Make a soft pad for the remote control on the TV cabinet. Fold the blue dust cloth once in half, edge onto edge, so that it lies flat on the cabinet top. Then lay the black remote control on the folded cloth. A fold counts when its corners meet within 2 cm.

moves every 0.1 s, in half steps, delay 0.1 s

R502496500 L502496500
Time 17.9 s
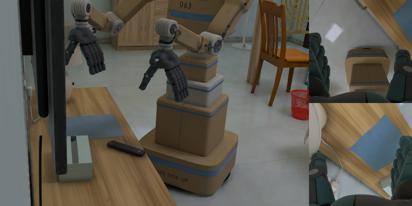C521 R422640718500600499589500454156t500404681i543593684m514593684r486593684l457593684e451601790 L518646662500600500411500546156t500597680i543407683m514407683r486407683l457407683e572605719

R495500493497510504500t500506500i500494500m500494500r500494500l500494500
R484508480492524507500t500511500i500489500m500489500r500489500l500489500
R476514468495534503500t500511500i500489500m500489500r500489500l500489500 L504498503
R470516459500542498500t500510499i500489500m500489500r500489500l500489500
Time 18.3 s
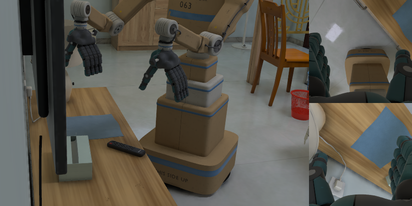C521 R418642713498600497580500440145t500413681i543583684m514583684r486583684l457583684e451600787 L518646662501600500411500546156t500597680i543407683m514407683r486407683l457407683e572605719

R467516454503544496500t500509499i500489500m500489500r500489500l500489500
R464516456503544496500t500510499i500489499m500489499r500489499l500489499
R466516456502546498500t500510499i500490499m500490499r500490499l500490499
R466516456500546502500t500510500i500489500m500489500r500489500l500489500
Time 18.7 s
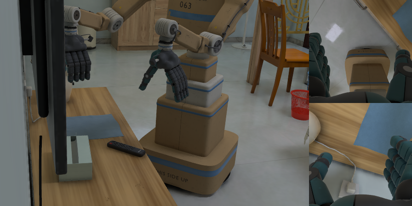C521 R411647705501600500559500419124t500422681i543572684m514572684r486572684l457572684e451594777 L518646662501600500411500546156t500597680i543407683m514407683r486407683l457407683e572605720

R471514461500542502500t500511500i500488500m500488500r500488500l500488500
R474512468500536502500t500511500i500488500m500488500r500488500l500488500
R484504478497522504500t500511500i500488500m500488500r500488500l500488500
R495498493497510504500t500511500i500488500m500488500r500488500l500488500
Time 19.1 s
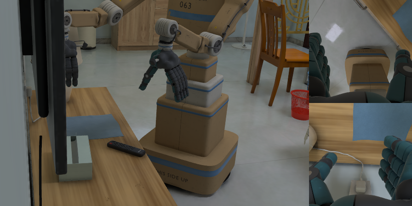C521 R404651696501600501532501405099t500433681i543558683m514558683r486558683l457558683e451582764 L518646662501600500411500546156t500597680i543407683m514407683r486407683l457407683e572605720

Rt500511500i500488500m500488500r500488500l500488500
Rt500511500i500488500m500488500r500488500l500488500
Rt500511500i500488500m500488500r500488500l500488500
R505498503t500511500i500488500m500488500r500488500l500488500 L502500500
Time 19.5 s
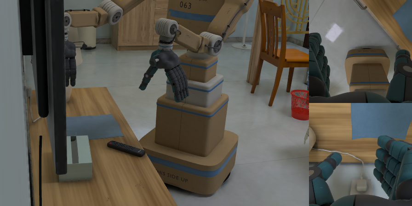C521 R403651696500600501530500405074t500444681i543544684m514544684r486544684l457544684e451581763 L518646662501600500411500546156t500597680i543407683m514407683r486407683l457407683e572605720

R505510503t500512500i500489500m500489500r500489500l500489500e501504488 L502510500e498508489
R505524503t500512500i500495500m500495500r500495500l500495500e499522487 L504526503e498526489
R503538505t500512500i500496500m500496500r500496500l500496500e498534489 L504540503e498538491
R502546502t500503500i500499500m500499500r500499500l500499500e499536487 L502548502e498540491
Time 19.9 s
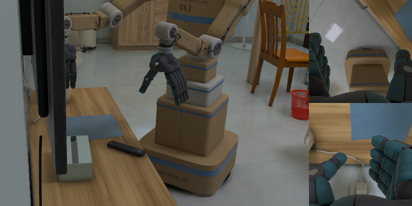C521 R403656696500600500530500405052t500456681i543533684m514533684r486533684l457533684e451585764 L518651662501600500411500546156t500597680i543407683m514407683r486407683l457407683e572608720

R504546503t500505498i500496499m500496499r500496499l500496499e499536487 L502546502e498540491
R505538503t500510497i500494499m500494499r500494499l500494499e499536487 L502538500500500500500e498538489
R503532505500500500500t500505500i500499500m500499500r500499500l500499500e496536489 L502534500e496538489
R503534505t500504500e496538489 L504536503e496540489
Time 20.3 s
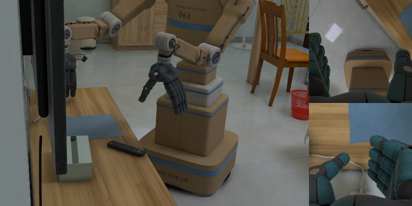C521 R403667696500600501530501405040t500463679i543529683m514529683r486529683l457529683e450596764 L518661662501600501411500546156t500597680i543407683m514407683r486407683l457407683e572618720

R504534503t500502500i500501500m500501500r500501500l500501500e496538489 L504538503e498540489
R504532501t500501500i500502500m500502500r500502500l500502500e496536489 L502542502502500500500e498540489
R504534501i500501500m500501500r500501500l500501500e496538489 L503548505e498540489
R504534501e496538489 L505554505502500498500e498542491
